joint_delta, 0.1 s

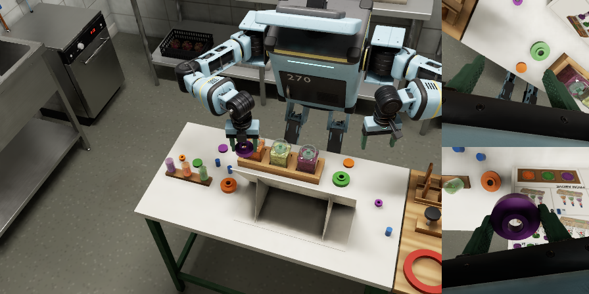R joints 115 32 -80 96 94 -101 -130, 502 -143 262, 0 -1 -100, -25 97 -1, 66. L joints 117 70 -83 135 -80 97 -92, 340 290 241, 0 0 -100, 38 -92 0, 87. Torso joints 450. Base. Camera 1428 274 1410, -59 -32 -74, -37 92 -11

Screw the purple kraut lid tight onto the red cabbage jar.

R506451508556525501426494 B500500500
